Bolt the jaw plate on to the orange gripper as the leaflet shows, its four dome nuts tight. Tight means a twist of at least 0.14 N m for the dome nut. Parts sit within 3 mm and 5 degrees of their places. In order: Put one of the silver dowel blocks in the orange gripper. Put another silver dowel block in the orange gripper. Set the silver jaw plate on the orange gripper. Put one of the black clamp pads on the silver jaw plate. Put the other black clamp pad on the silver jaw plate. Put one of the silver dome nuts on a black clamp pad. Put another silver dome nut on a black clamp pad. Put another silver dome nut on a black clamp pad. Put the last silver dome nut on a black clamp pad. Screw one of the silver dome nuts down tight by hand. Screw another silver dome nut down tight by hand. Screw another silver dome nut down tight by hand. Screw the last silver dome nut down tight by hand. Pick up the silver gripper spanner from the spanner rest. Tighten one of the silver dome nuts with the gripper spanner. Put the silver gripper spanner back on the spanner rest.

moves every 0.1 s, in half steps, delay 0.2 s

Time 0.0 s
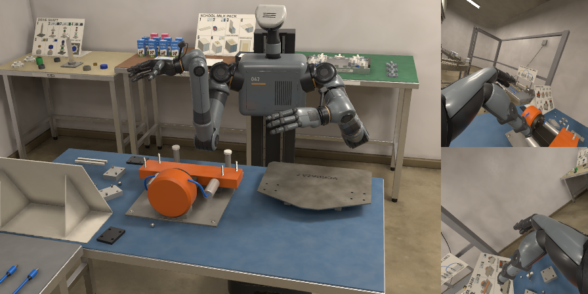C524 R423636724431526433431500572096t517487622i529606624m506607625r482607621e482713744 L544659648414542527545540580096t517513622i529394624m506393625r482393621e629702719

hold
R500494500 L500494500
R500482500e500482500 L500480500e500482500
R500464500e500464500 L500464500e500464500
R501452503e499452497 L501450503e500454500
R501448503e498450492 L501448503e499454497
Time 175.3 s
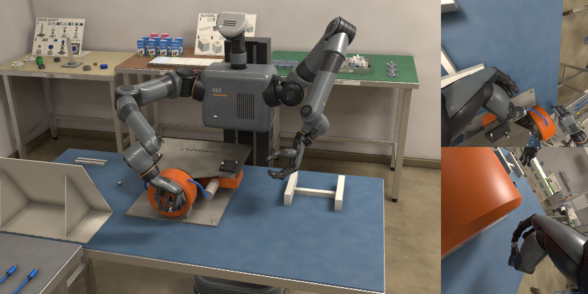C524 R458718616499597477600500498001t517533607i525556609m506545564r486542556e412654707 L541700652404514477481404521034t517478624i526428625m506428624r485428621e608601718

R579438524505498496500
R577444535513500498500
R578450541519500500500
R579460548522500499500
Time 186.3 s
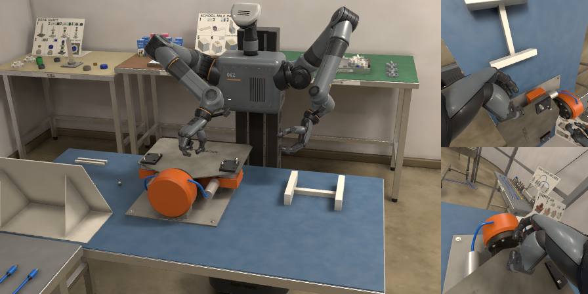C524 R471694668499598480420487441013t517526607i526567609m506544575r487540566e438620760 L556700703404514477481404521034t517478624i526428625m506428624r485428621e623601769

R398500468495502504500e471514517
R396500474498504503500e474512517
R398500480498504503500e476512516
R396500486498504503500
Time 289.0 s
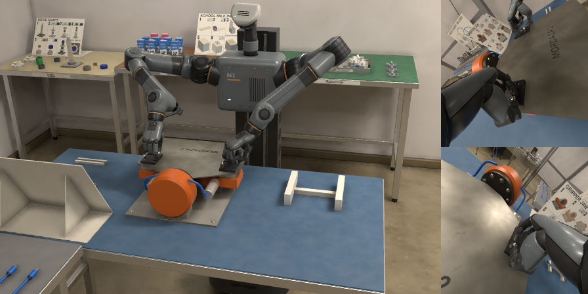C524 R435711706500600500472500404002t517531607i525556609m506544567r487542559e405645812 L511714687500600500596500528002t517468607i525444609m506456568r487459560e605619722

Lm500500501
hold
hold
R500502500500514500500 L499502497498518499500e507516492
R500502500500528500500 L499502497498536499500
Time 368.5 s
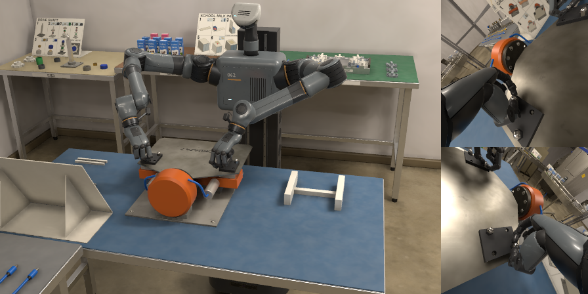C524 R423711698500600500541500409002t517532607i525557609m506544567r487541559e405643805 L499714679501600500575499566001t517467607i525443609m506456566r487459558e601637713

R495504504499552502500 L497500498500562500500e492516493
R495504504499554502500 L497500498500564500500e500562484
R493502503502556501500 L498502499501566498500e500588481
R495502504502564501500 L498502499501578498500e477592479
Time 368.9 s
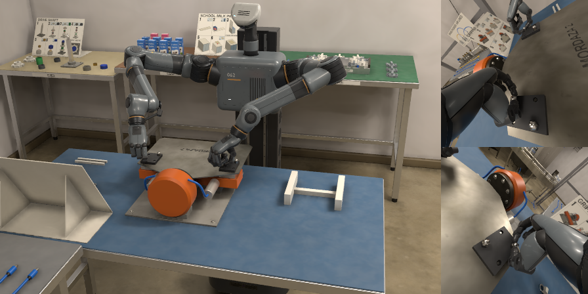C524 R423711698500600499502499400002t517532607i525557609m506544564r487542557e405643809 L498714679500600499598500522002t518467607i525443609m506455564r487458557e601636713

R495502504501574503500e500504477 L498502499501590498500
R495502504501580503500 L499504502501598498500
R494502506501582503500 L498504503501598498500
R497502505499582502500 L500504504503572499500
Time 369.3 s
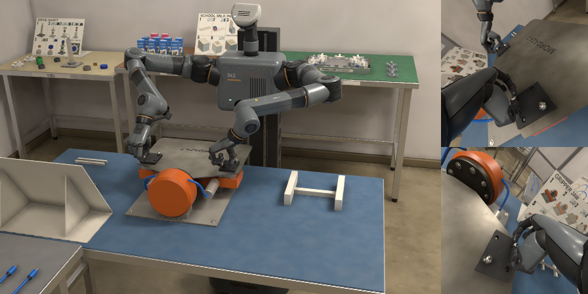C524 R423711699500600500457500410002t516532607i525557609m506544564r487542557e405644806 L498714679500600499594500466003t518468607i525443609m506455563r487458557e596652709

R500500504499582502500
R501500503501582503500 L499502502501508498500
R503500502501580503500e521512426
R503498499501556503500t504510496m500501499r500501499
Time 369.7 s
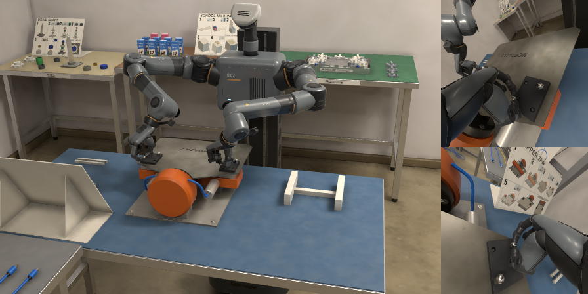C524 R422711700501600499413500451001t516532607i525555608m506544564r487542557e406647795 L497714680499600500566501425002t518468607i525444609m506455563r487458557e584658707

R501498498502526501500
hold
hold
Rt504506498i500495497 Lt501493498i500506497
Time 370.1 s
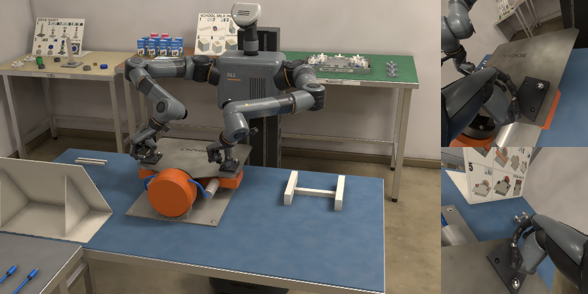C524 R422712701500600500401500490001t514532607i525554608m506545563r486543556e409649785 L497714680499600500566500425002t517468607i525444609m506455563r487458557e583658707

Rt501501499i500499499 Lt500498499i500501499
Rt500499500i500501500 Lt500501500i500499500
Rt500498500i500502500 Lt500502500i500498500
Rt500498500i500502500 L500502500t500502500i500498500
Rt500497500i500503500 Lt500502500i500497500
Rt501493501i501509500m500499503r500499503 Lt500507501i501492500m500501503r500501502
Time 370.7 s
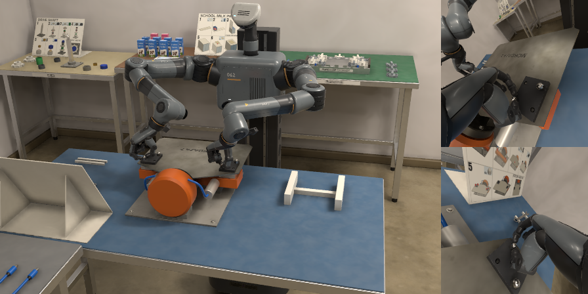C524 R422711700500600500401500490004t514530607i525556608m506545563r486543556e409649785 L497714680500600500566500425005t517470607i525442609m506455563r487458557e583658707

Rt502490502i501511501m500500506r500498506 Lt500509501i501490500m500500506r500501505
Rt503495500m500500506r500497506 Lt500505500m500500506r500501505
Ri500505500m500500506r500498506 Lt500500499m500500506r500501506
Rt502501499i500502500m500500505r500499505 Lt500498500m500501505r500501505
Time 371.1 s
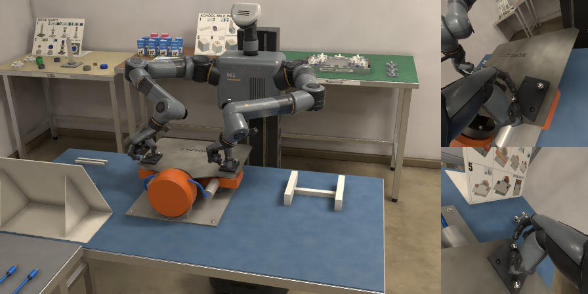C524 R422711700500600500401500490017t515522608i526566609m506544568r487541560e409649785 L497714680500600500566500424017t517478608i526433609m506455568r487459560e583658707

Rt501502500m500499504 Lt500499500m500501504
R502494501 L500494500r500500502
R502474501m500500502 L500474500
R496454502497496501500m500500501 L507452500497496501500m500500501
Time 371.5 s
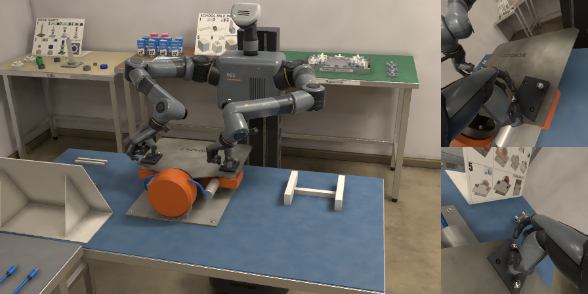C524 R422711700500600500401500490017t517523607i526569609m506544574r487540566e409649785 L497714680500600500566500425016t517477608i526431609m506456574r487460566e583658707

R488440509492488505500 L530440497495486504500
R477438519486480508500 L554440495493476508500e584468511
R462446528483476508500 L575456492492470509500e607468525
R449458537482474510500 L588472490491470511500
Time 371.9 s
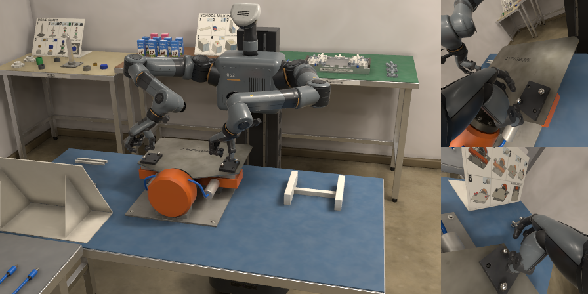C524 R420701701498600496401497484016t518524608i526569609m506544575r487540566e408646788 L501704679498600498571500429016t517476608i526431609m506456575r487460567e588654708

R443464540482474510500 L592480488492472509500
R441464539483474513500 L591478485494472510500
R441464539483474513500 L591478485493470512500
R445464537483474513500 L593478486493470512500e584476563
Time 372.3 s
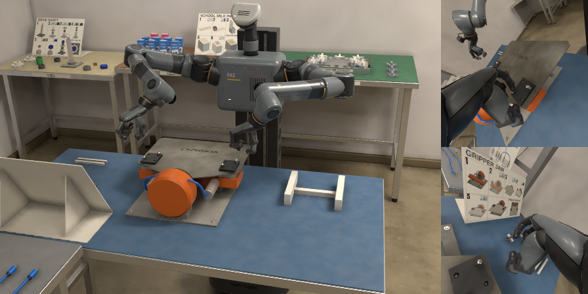C524 R409692708491598482407486466016t518524608i526569609m506544575r487540566e406640809 L519698676492599490584501446016t517477608i526431609m506456575r487460567e611649714

R451468534486478512500 L593478489494472513500e577472570
R460476527489484510500 L592480488494472513500
R472486518493488508500 L590482487494472513500
R485490510495494504500 L591480485496472514500
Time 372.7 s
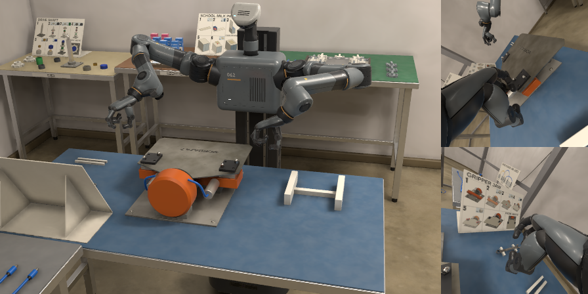C524 R398685716485594469416472453016t518524608i526569609m506544575r487540566e410635830 L539693673485597482594508466016t517477608i526431609m506456575r487460567e630645727

L593480486496474514500
R499500502499500502500 L587480487496474514500
L577484488497476512500
R498500499500500500500 L562486491498482511500
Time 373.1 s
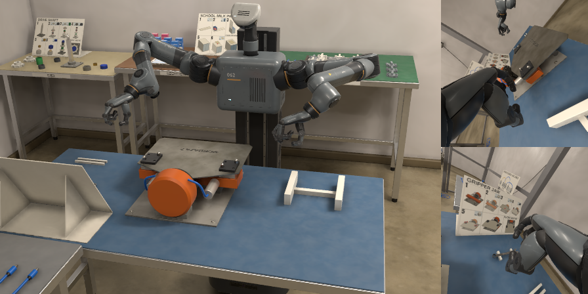C524 R395683718484593466419468451016t518524608i526569609m506544575r487540566e413633836 L558688669480595475597517485016t517477608i526431609m506456575r487460567e642640743

L542490493500488507500
L524494496500492504500
R500500500 L511498497
hold
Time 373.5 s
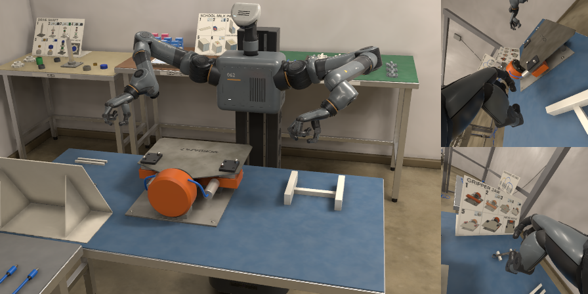C524 R395683718484593466419468450016t518524608i526569609m506544575r487540566e413633836 L569685667476593471597524498016t517477608i526431609m506456575r487460567e646636753

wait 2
Ri500501501
Rt499497505i500506507m500500506
Rt499486513i501518514m500507525
Rt499473515i502530513m500532544
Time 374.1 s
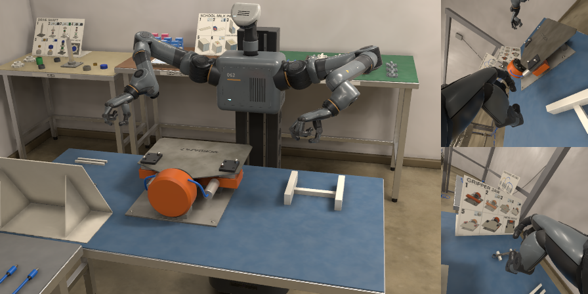C524 R395683718484593466419468451017t518524608i526570610m506544575r487540566e413633836 L570685667476593471597524498016t517477608i526431609m506456575r487460567e646636754

Rt500469508i502528506m500555540
Rt501478501m500550522
Ri501506499m500532505
Rm500515499
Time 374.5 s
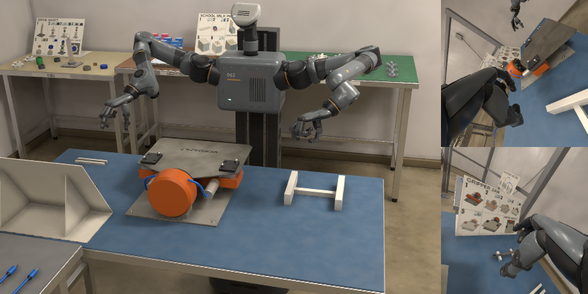C524 R395683718484593466419468451084t516494623i529603624m506584624r487540566e413633836 L570685667476593471597524498016t517477608i526431609m506456575r487460567e646636754

hold
hold
Rm500501500
hold
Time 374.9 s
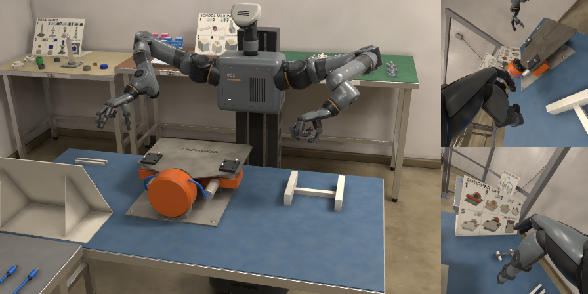C524 R395683718484593466419468451096t517488622i529605624m506607624r487540566e413633836 L570685667476593471597524498016t517477608i526431609m506456575r487460567e646636754

R492508498503496502500t500511502i499495501m500493501
R479522492506490506500t500517502i499489501m500487501
R463538484508484510500t500515501i499490500m500488500
R448552478511478513500t500510500i499493499m500489500
R440560475510474518500t500510500i499493499m500489500
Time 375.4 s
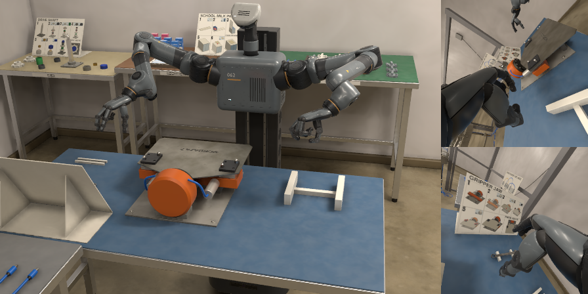C524 R392686716483593468423467446079t517500624i528595626m506598625r487540566e412633835 L570685667476593471597524498016t517477608i526431609m506456575r487460567e646636754

R437562476509472520500t499513500i499489500m500488500
R435564477508470517500t499512500i499489500m500488500
R433566476511470513500t500510500i499489500m500488500
R433566476513470506500t500498500i500500499m500499500
